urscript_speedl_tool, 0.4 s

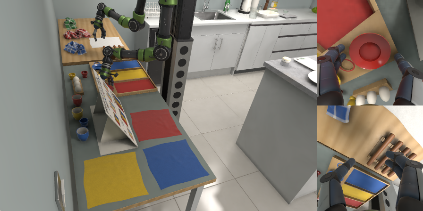R -447 722 1880, 1 100 0, 48 0 88, 70, tips 0 -44 146, 12 43 147, -12 43 147. L -286 841 1290, 0 100 0, -29 0 -96, 114, tips 0 66 145, 12 -65 147, -12 -65 147. Base. Camera 1685, 5 60 80, 100 -8 0

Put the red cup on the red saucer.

speedl(in_tool([0.000, 0.000, 0.000, 0.00, 0.00, 0.00]), a=5) # right
rq_move(114) # right
set_thumb([0.000, 0.000, 0.000]) # right
set_index([0.000, 0.000, 0.000]) # right
set_middle([0.000, 0.000, 0.000]) # right
speedl(in_tool([-0.011, 0.013, -0.100, 0.00, 0.00, 0.01]), a=5) # left
rq_move(39) # left
set_thumb([0.000, -0.013, 0.001]) # left
set_index([0.000, 0.009, 0.000]) # left
set_middle([0.000, 0.007, 0.000]) # left
set_base([0.000, 0.000, 0.000])
